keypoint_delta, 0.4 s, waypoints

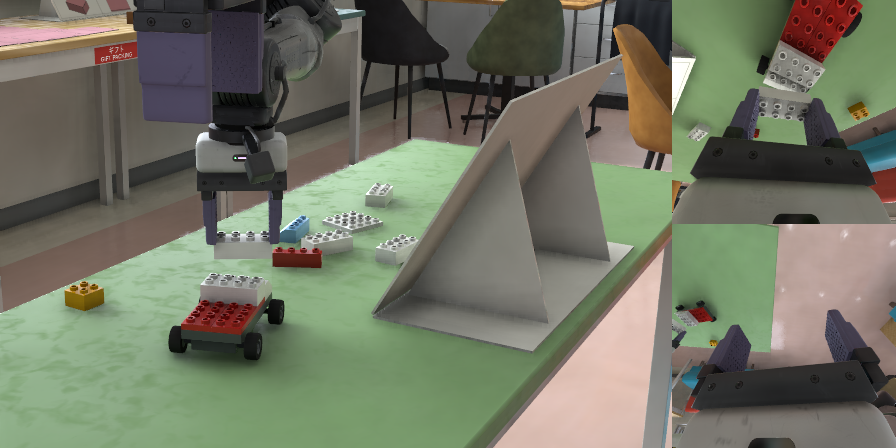R -77 106 633, 0 100 0, -20 0 -98, 94. L -97 342 1100, 0 100 0, -100 0 -8, 57. Base. Camera 1151, 0 29 96, 100 -2 0

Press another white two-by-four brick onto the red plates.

R500500500 L486502443509500517489501482 B500500500
